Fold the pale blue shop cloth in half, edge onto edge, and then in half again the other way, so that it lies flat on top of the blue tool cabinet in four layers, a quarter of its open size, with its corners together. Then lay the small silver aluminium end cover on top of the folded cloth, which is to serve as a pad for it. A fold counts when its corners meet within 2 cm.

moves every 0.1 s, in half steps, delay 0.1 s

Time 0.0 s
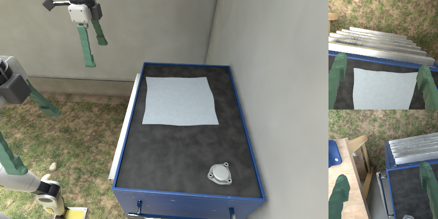C548 R434589303500600500506500600124e400477242 L441595395500600500506500600124e395493447

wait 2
L501500503
L502498505500498500500
L501496509500496500500
L502494512499496497500
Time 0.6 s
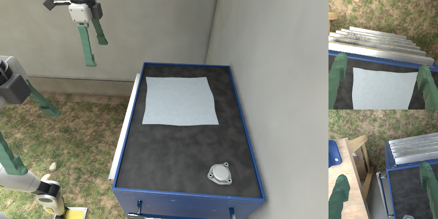C548 R434589303500600500506500600124e400477242 L441594396500600500505500600124e394493447

L505494515499494497500
L503494519498492499500
L504494521498492499500e483496510
L506492524499492497500e478494511
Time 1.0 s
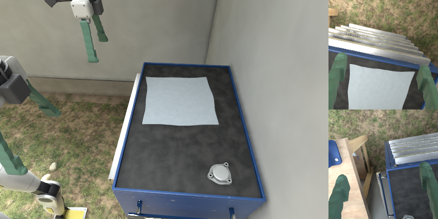C548 R434589303500600500506500600124e400477242 L442592400502600498499502600124e391493450

L504490527499490497500e479500515
L503490531497488497500e477506519
L504490532497488497500e473500519
L504492534497488497500e473504519
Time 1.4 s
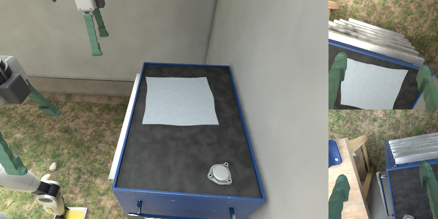C548 R434589303500600500506500600124e400477242 L443590407504600496490504599124e385494454

L503490536497486497500e470506522
L501490539494484498500e469510524
L501490539494484498500e466508525
L501492541494484498500e466512525
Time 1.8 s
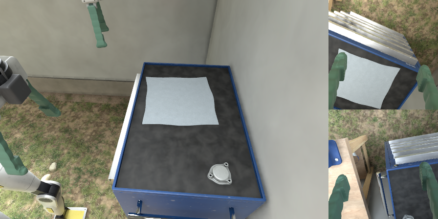C548 R434589303500600500506500600124e400477242 L443588415507600493480508598124e378496460

L499494540493484497500e464516526
L496496542493484497500e463520528
L496498542493484497500e464520526
L495502539490482498500e464524526
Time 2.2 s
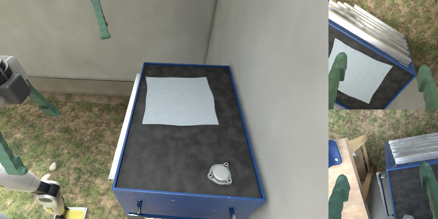C548 R434589303500600500506500600124e400477242 L443587425510599487466516593124e370500466

L494504536490482498500e466528525
L493506534490484498500e466530525
L494508532487484499500e466534525
L493512529485484500500e469538524
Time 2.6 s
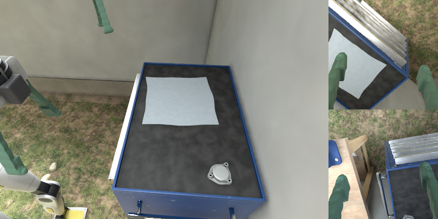C548 R434589303500600500506500600124e400477242 L442588432514597480456524587124e362508472

L492516525485484500500e471544523
L494518521486486499500e474548522
L494522515485488500500e477550521
L498522510482488501500e482550519
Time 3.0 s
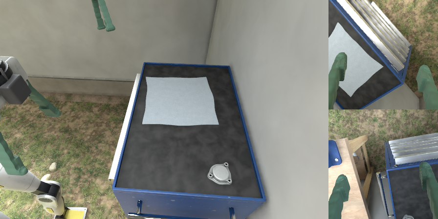C548 R434589303500600500506500600124e400477242 L440592436517594469447535578124e356518477

L499528504482488501500e484556517
L501528498482490501500e488554514
L501532492481492503500e496554511
L504530484480494503500e501562509
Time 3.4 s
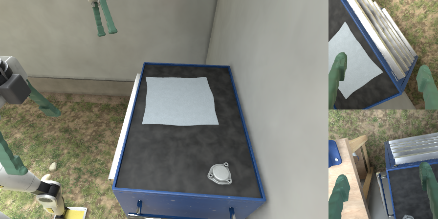C548 R434589303500600500506500600124e400477242 L440600436518588455440546566124e354531480

L507530477480494503500e504564506
L509532471481496503500e511560504
L512532464481498503500e517560500
L515530457481500503500e521562496
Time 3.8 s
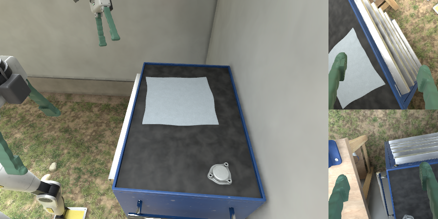C548 R434589303500600500506500600124e400477242 L442607429517580443438554557124e356545481

L517526453481502503500e528558494
L519522447481506503500e534552490
L519522441483506504500e544550487
L523518436485508505500e546546482
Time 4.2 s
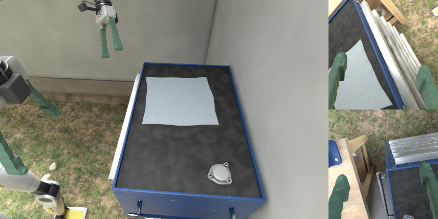C548 R434589303500600500506500600124e400477242 L446611418513573433438559552124e364558479

L523514432486508503500e549540481
L522512429486510503500e549536479
L520508428488512504500e553530476
L519504426490514503500e558524474
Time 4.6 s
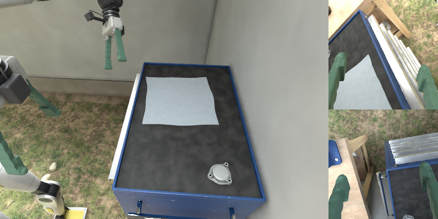C548 R434589303500600500506500600124e400477242 L451614400504565424441562551124e376566474

L520500424493514501500e559518470
L518498423495514502500e561514466
L518494423495516502500e562506464
L514494426497516503500e562500462
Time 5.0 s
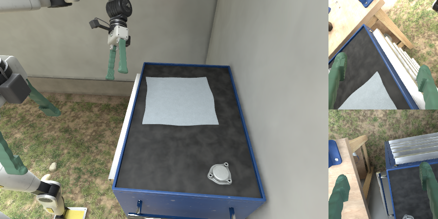C548 R434589303500600500506500600124e400477242 L455614385494562422445564554124e390569466

L514492428499516502500e561496462
L512490432503516499500e559488459
L511492435504516500500e558484458
L512492438505516498500e556478456
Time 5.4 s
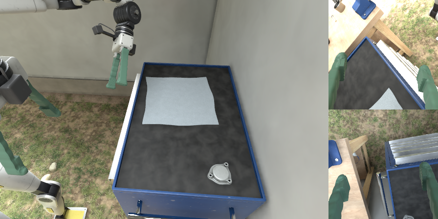C548 R434589303500600500506500600124e400477242 L458612368483563424453562563124e404566457

L510498442507516499500e555476455
L512496449510516497500e550468455
L511504457512514496500e548466457
L513504462515514495500e544462455
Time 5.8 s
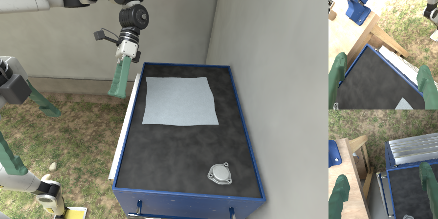C548 R434589303500600500506500600124e400477242 L461612357476569432463558573124e415560447

L514508469516514493500e543460452
L519510475518512492500e538460453
L522510483519512490500e533456455
L521512491519512490500e529456455
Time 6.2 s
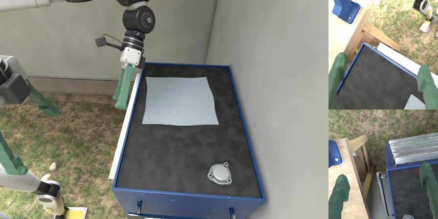C548 R434589303500600500506500600124e400477242 L464614352474578443472550582124e424551436

L525508497519510490500e523456458
L527508502522508489500e521456459
L526508506522508489500e518458460
L529500509520508488500e516454461
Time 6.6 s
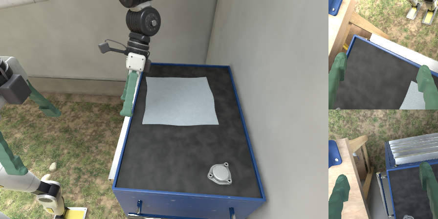C548 R434589303500600500506500600124e400477242 L470616352476587457482539590124e429541427

L530498512520506488500e512456464
L531496514520506488500e508460464
L531492519520506488500e505460465
L531490519518504488500e506462470
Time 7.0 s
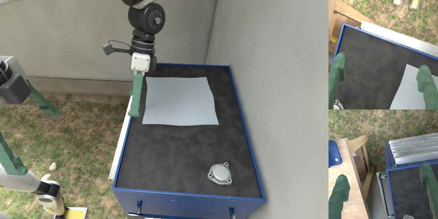C548 R434589303500600500506500600124e400477242 L478614356483595473490525596124e432531418

L529490520517504490500e503464471
L529484520517504490500e501462470
L529482520515504489500e499466476
L525484519514504491500e499472476
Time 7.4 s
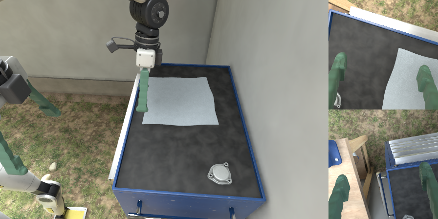C548 R434589303500600500506500600124e400477242 L483611360489598484494516599124e432524412

L524484520514502491500e501474477
L525484519512500492500e499476480
L521484517511502494500e497478480
L517484516509502493500e500480485
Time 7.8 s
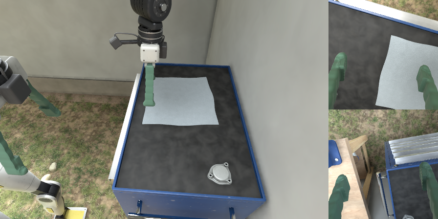C548 R434589303500600500506500600124e400477242 L489607365495600494497506600124e432519407

L516484513509500493500e496482488
L513488512507500494500
L510490508506502496500
L508492507
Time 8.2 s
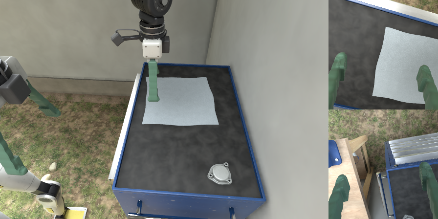C548 R434589303500600500506500600124e400477242 L491605367499600499498501600124e432515405

L505496504503500499500
L504498501
L502498501
hold
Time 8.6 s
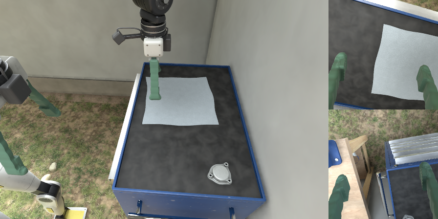C548 R434589303500600500506500600124e400477242 L492604368500600500498500600124e432515404

hold
hold
R500512500e513516494 L498514499e507520505
R500532500501500503500e531542487 L498536499501500503500e514544512
R503548499e540564481 L499554502e518554514
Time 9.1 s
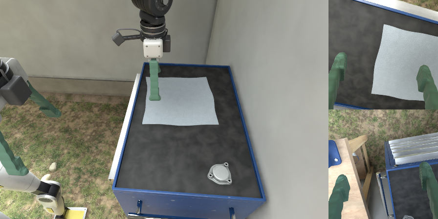C548 R434592303499600500506500600124e404481241 L491608367499600500497500600124e433520406

R503554499499500502500e542572482 L502556501e517550517
R502544501e534564486 L503542499e510538517
R497534501e526556489 L497534501e507534514
R496530500e522552489 L498526499e506532513
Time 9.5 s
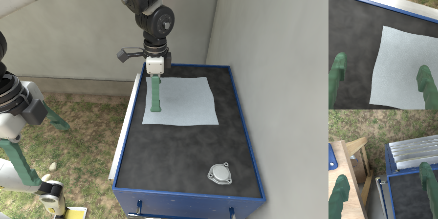C548 R434604303498600500507500600124e412496237 L492620368499600500497500600124e436530409

R497532501499500497500e523558490 L500526500499500497500e506532513
R502526501e522558487 L502522501e502528512
R503508499e515542489 L502506501e500514504
Re509518495 L501496498
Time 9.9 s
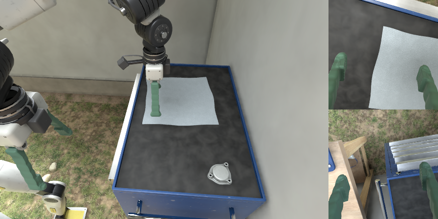C548 R434608303499600500507500600124e416508234 L492624368499600500497500600124e437535412

L499494497501500498500
L498502499
R500504500500500500500
L502506501499500502460
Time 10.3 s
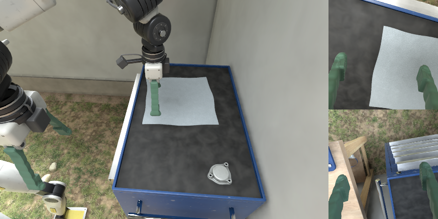C548 R434607303500600500507500600124e416508234 L492623368500600500497500600124e437535411

L500520500499500502460e502506501
L497540501500500500460e502506501
L499552502500500500460e502506501
L499552502500500500460e503508497
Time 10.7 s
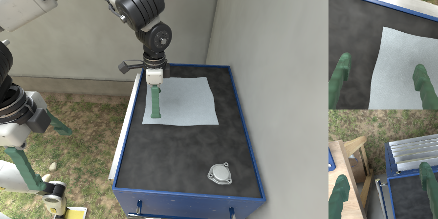C548 R434607303500600500507500600124e416508234 L492630368500600500497500600097e437536411

L499552502500500500460e506518502
L499552502500500500460e507524505
L499552502500500500460e509530506
L499552502e507530503
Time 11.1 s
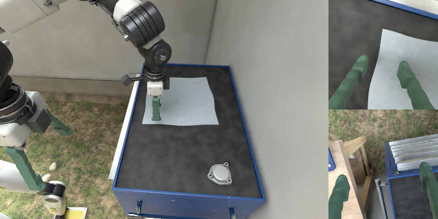C548 R434607303500600500507500600124e416508234 L492643368499600500498500600032e439541411

L502550501e509528504
L500552500e509536504
L500544500
L500532500
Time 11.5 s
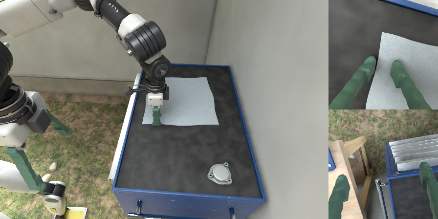C548 R434607303500600500507500600124e416509234 L492653368499600500498500600028e440548411

L497518501
hold
hold
R504502501 L499514504497500501493
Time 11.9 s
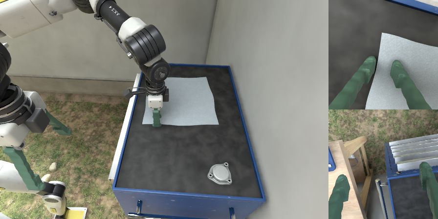C548 R434607303500600500507500600124e416508234 L492653368500600501497499600028e440549411

L498512506497498501486
L499512508
L499512508497500501485
L500510506
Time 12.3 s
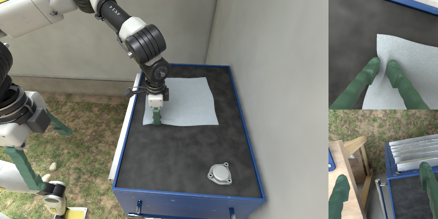C548 R434607303500600500507500600124e416509234 L492653370500600500497500600006e440549413

L499508504499500502495
L499508504500500500500
L499508502
hold
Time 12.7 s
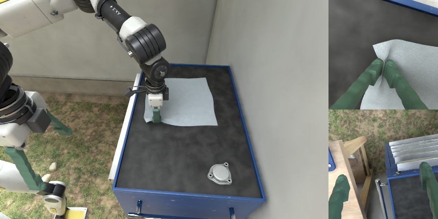C548 R434607303500600500507500600124e416509234 L492653370500600500497500600002e440549414

L499504502
L500486506
L500462515497500501500
L499436530493500501500
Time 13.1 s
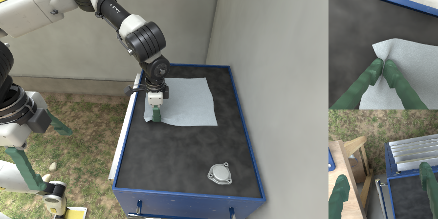C548 R434608303500600500506500600124e416509234 L492648373500600499497501600002e439547416

L497426540491500501500
L498450527
L498484510
hold
